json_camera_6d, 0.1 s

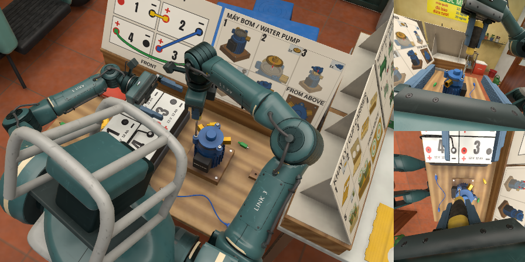R 1 -58 1033, -4 52 85, 23 -83 51, 29. L -84 -88 1130, 88 41 -22, -47 75 -48, 110. Base. Camera 1163, 3 -52 -85
{"right": {"position": [0.001, -0.058, 1.033], "rotation": [-0.971, -0.219, 0.090, 0.234, -0.826, 0.513], "gripper": 0.029}, "left": {"position": [-0.084, -0.088, 1.130], "rotation": [0.033, -0.524, -0.851, -0.466, 0.745, -0.477], "gripper": 0.110}, "base": [0.000, 0.000, 0.000]}

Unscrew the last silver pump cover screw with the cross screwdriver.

{"right": {"position": [0.001, -0.056, 1.036], "rotation": [-0.971, -0.220, 0.089, 0.234, -0.825, 0.514], "gripper": 0.000}, "left": {"position": [-0.084, -0.088, 1.130], "rotation": [0.034, -0.523, -0.852, -0.466, 0.745, -0.476], "gripper": 0.110}, "base": [0.000, 0.000, 0.000]}
